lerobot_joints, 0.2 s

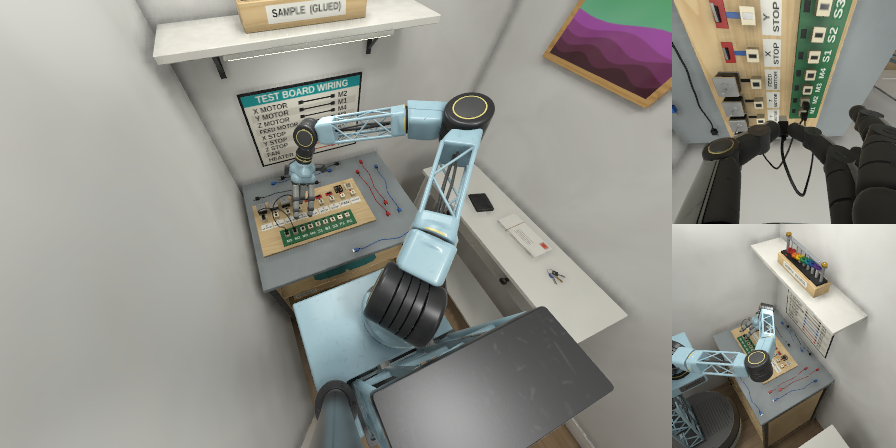R joints 52 74 82 115 -63 64 -122, 619 108 172, -10 31 -95, -99 2 11, 9, tips 0 -17 175, 30 94 176, 0 15 178, -30 108 171. Torso joints 614. Base. Camera 5 177 901, 50 -20 -84, -37 -93 0
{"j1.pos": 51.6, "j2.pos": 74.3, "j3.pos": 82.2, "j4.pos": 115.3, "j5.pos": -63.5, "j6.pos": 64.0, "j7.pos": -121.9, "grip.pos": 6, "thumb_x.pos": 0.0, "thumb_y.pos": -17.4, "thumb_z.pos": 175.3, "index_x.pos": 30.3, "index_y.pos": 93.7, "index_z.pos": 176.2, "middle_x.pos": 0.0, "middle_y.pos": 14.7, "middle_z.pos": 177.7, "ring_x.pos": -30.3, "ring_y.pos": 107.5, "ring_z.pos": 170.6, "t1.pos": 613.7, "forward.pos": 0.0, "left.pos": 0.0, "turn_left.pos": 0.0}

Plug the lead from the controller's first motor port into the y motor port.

{"j1.pos": 51.0, "j2.pos": 79.5, "j3.pos": 83.1, "j4.pos": 111.7, "j5.pos": -62.7, "j6.pos": 61.8, "j7.pos": -125.7, "grip.pos": 0, "thumb_x.pos": 0.0, "thumb_y.pos": -2.3, "thumb_z.pos": 169.0, "index_x.pos": 30.3, "index_y.pos": 94.6, "index_z.pos": 176.0, "middle_x.pos": 0.0, "middle_y.pos": -9.8, "middle_z.pos": 166.2, "ring_x.pos": -30.3, "ring_y.pos": 108.0, "ring_z.pos": 170.4, "t1.pos": 611.8, "forward.pos": 0.0, "left.pos": 0.0, "turn_left.pos": 0.0}
